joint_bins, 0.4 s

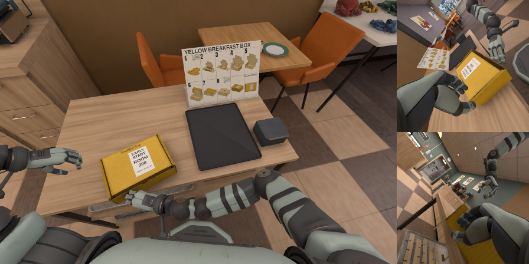R joints 50 2 60 97 -27 20 -132, 238 257 776, 11 63 -77, 13 76 64, 18, tips 13 24 105, 18 54 105, 4 55 105, -10 54 102. L joints 154 34 -65 116 -55 -35 -96, 297 429 931, 2 -3 -100, -60 80 -3, 27, tips 12 -19 105, 18 -58 105, 4 -59 105, -11 -59 102. Torso joints 707. Base. Head 4 55. Camera 125 8 1429, 57 4 -82, 7 -100 0

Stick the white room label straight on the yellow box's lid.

121 115 135 109 123 139 131 57 128 128 128 128 128 128 128 128 128 127 128 128 128 128 128 128 128 128 128 86 128 128 128 128 128 128 128 128 128 128 128 128 128 128 128 128 128 128
